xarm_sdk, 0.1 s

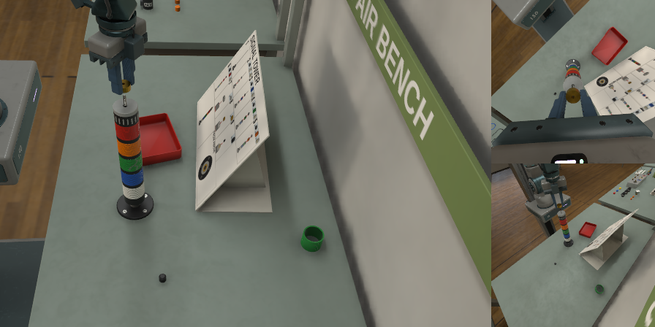R 410 -91 378, 0 0 -100, 56 83 0, 27. Base. Camera 499 -909 1000, 15 68 -72, 99 -12 9
arm.set_servo_cartesian([410.5, -90.8, 377.5, 179.9, 0.0, 145.6])
arm.set_gripper_position(205)
base.move(0.0, 0.0, 0.0)

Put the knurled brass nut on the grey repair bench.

arm.set_servo_cartesian([410.5, -90.8, 399.5, 179.9, 0.0, 132.6])
arm.set_gripper_position(0)
